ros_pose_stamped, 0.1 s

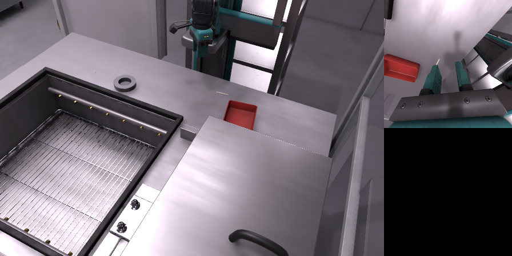R 501 -7 1194, 0 -1 -100, -72 -70 0, 32. Camera 1456 380 1852, -64 -27 -72, -42 90 4
pose: {position: {x: 0.5006, y: -0.0070, z: 1.1936}, orientation: {x: 0.921, y: -0.390, z: 0.001, w: 0.003}}
gripper: {position: 0.0323}

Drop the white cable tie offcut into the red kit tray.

pose: {position: {x: 0.4951, y: 0.0393, z: 1.1755}, orientation: {x: 0.885, y: -0.465, z: 0.000, w: 0.003}}
